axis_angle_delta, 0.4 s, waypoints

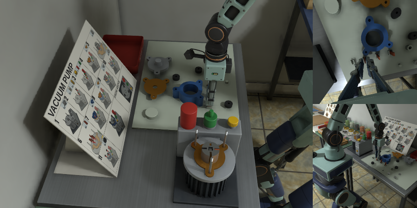R 372 -137 53, 0 0 -100, -19 -98 0, 12. Base. Camera 602 641 873, -4 -68 -73, -100 9 -2

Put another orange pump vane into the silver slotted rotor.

position: 0.0 -0.1 0.0; gripper: 1.0
base: 0.0 0.0 0.0
